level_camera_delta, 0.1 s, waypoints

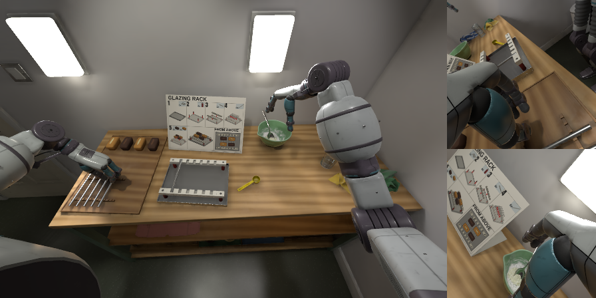R 239 444 599, 0 100 0, -43 0 90, 119, tips 21 -14 152, 30 130 154, 6 130 155. L -494 621 414, 1 100 0, -100 1 3, 18, tips 21 -39 153, 33 -78 155, 9 -77 154. Base. Camera 726, 0 73 68, 100 0 0

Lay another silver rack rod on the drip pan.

R501500500500501500500t500500500i500500500m500500500 L464522497501505501499t500499500i500500500m500500500 B499499500
